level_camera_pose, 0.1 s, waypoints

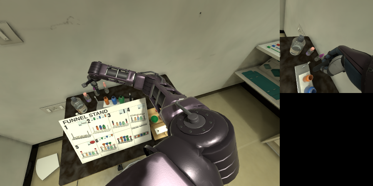R -270 510 445, 0 100 0, -70 0 71, 10, tips 12 28 104, 20 49 105, 6 50 105, -8 36 47, -18 35 43. Base. Head -42 52. Camera 743, 0 79 61, 100 0 0
R432628361500600500430500571010t500500500i500500500m500500500r500500500l500500500 B500500500 E500500

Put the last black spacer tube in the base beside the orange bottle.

R423634361500600500426500567000t503519492i498490496m499489495r500498502l501499501 B501501500 E505500
